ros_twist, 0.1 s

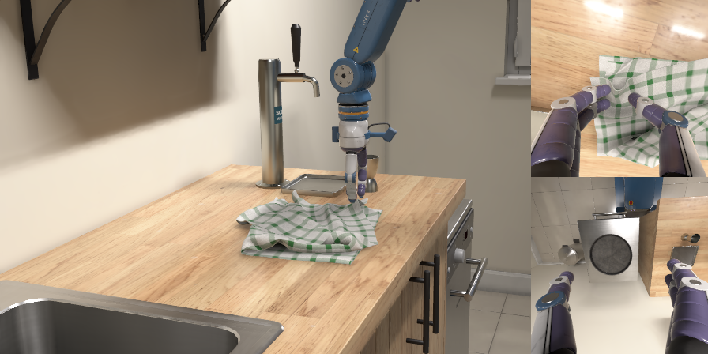R 532 -233 1334, 0 0 -100, 0 100 0, 126, tips 0 -75 146, 12 74 147, -12 74 147. L 512 330 958, 0 1 -100, -17 99 1, 24, tips 0 21 145, 12 -20 146, -12 -20 146. Camera 76 1709 1340, 40 -88 -23, -91 -41 -4

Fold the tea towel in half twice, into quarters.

right_twist: {linear: {x: 0.000, y: 0.000, z: 0.000}, angular: {x: 0.00, y: 0.00, z: 0.00}}
right_gripper: {position: 0.126}
right_thumb: {thumb_x: 0.000, thumb_y: 0.000, thumb_z: 0.000}
right_index: {index_x: 0.000, index_y: 0.000, index_z: 0.000}
right_middle: {middle_x: 0.000, middle_y: 0.000, middle_z: 0.000}
left_twist: {linear: {x: 0.005, y: -0.001, z: -0.062}, angular: {x: 0.02, y: -0.05, z: -0.24}}
left_gripper: {position: 0.025}
left_thumb: {thumb_x: 0.000, thumb_y: 0.000, thumb_z: 0.000}
left_index: {index_x: 0.000, index_y: 0.000, index_z: 0.000}
left_middle: {middle_x: 0.000, middle_y: 0.000, middle_z: 0.000}
